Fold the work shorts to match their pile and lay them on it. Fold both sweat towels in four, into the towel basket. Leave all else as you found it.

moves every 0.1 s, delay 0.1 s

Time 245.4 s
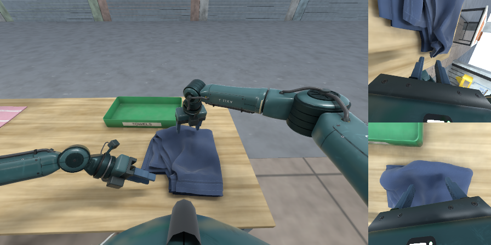C542 R505614364492598517596503529075e567549310 L470613306574567506567427490031e371555264 E500542

R537484488498486496500 L477487505503505510500
R541487486498485496497 L479489505503505510500
R543488485498485496500 L479489505503505510500
R543487485498485496496 L479490505503506510504
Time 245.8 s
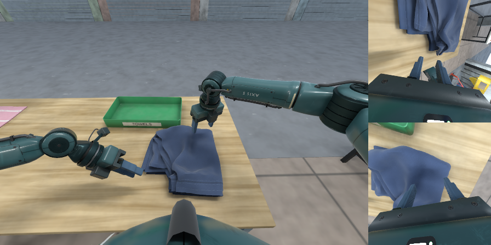C542 R521607358494599514588499548069e582543307 L461608308564577505576438481032e369549260 E500542

R542488486498486496500 L479490506503506510500
R543488486498486495497 L478489506503505510500
R543488486498485495500 L479489505503505510500
R542488486499485496500 L479490505503505510504
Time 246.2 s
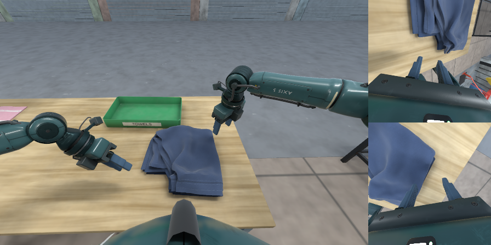C542 R539601352497599510575495565062e596540300 L451603310552585504582451472036e368546259 E500542

R534490489499488497500 L483492505502504509500
R525493491499492497500 L488494503501503506500
R513496496499496498500 L494497502501501503500
R505499499499499499497
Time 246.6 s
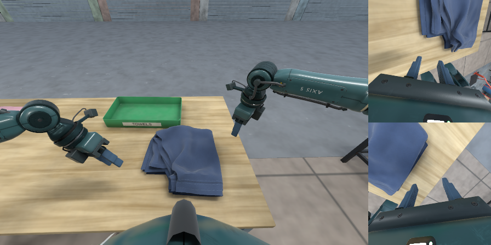C542 R552597348500600509564493577062e606538293 L445600312543590503586460466040e368544258 E500542

R500500500 L500500500
hold
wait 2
B496498500
B486492500
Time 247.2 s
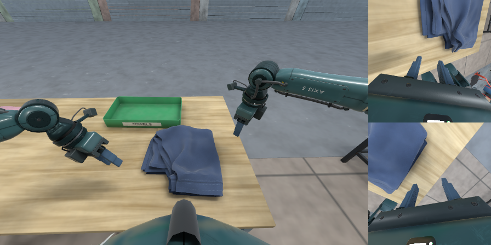C542 R552597348500600508564493577059e607538293 L445600312543590504586461466040e368544258 E500542

B472484500
B461477500
B458475500
B462478500
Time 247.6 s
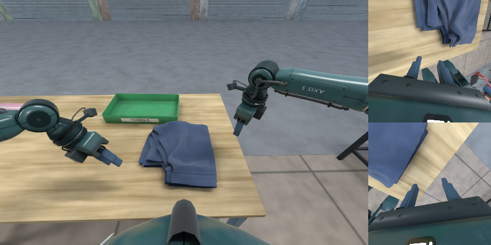C542 R552597348500600508564494577059e607538293 L445600312543590504586461467040e368544258 E500542

B473484500
B488493500
hold
hold
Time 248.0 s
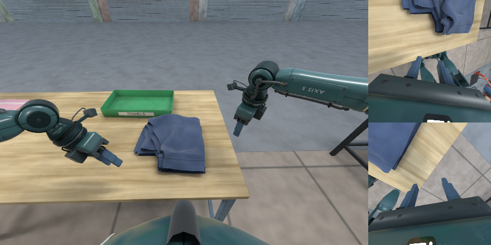C542 R552597348500600509564493577059e607538293 L445600312542590504586461466040e367544259 E500542

hold
hold
hold
hold
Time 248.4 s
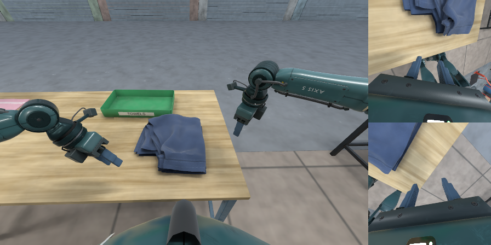C542 R552597348500600508564493577059e607538293 L445600312543590504586461467040e368544258 E500542

R497501497501498500500 L503501501502502501500
R495502494503497500497 L506502501504505502500
R492504490504495501500 L510503501507508504500
R489505488505493501497 L512504502509509505500
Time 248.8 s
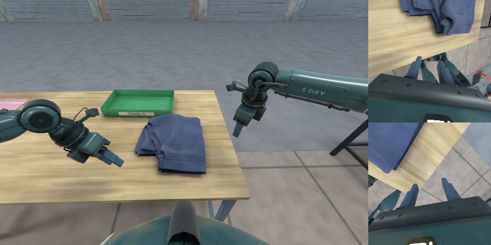C542 R551598347500599510562492578058e607538292 L446600312541591505585463463040e368545259 E500542

R488505487505492501500 L514504503510510505500
R488505486505493501500 L514504503510511505500
R487506487506493501500 L514504502510511506500
R487506487506492500495 L514504502510511506500
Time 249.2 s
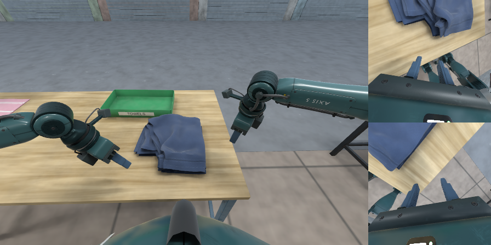C542 R546600341497598517554487583055e610539290 L451602313536593512581476446040e370546265 E500542

R488505487505492500500 L514504503509510505500
R488505486505493501500 L514504503509510505500
R487505487506493501500 L514503503510511505500
R487505486506492501496 L514503502510511505500
